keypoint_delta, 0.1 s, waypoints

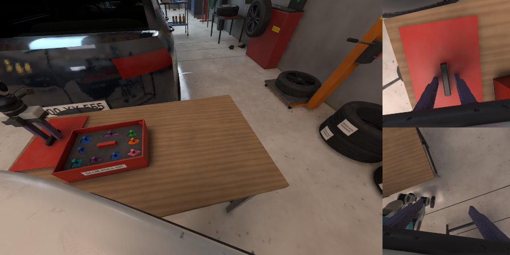R 442 187 65, 0 100 0, 96 0 -29, 128. L -653 493 365, 0 100 0, 99 0 15, 44. Base. Head 17 49. Camera 520, 0 76 65, 100 0 0

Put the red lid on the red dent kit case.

R500500500 L500499499461500496540500508 B500500500 E499500
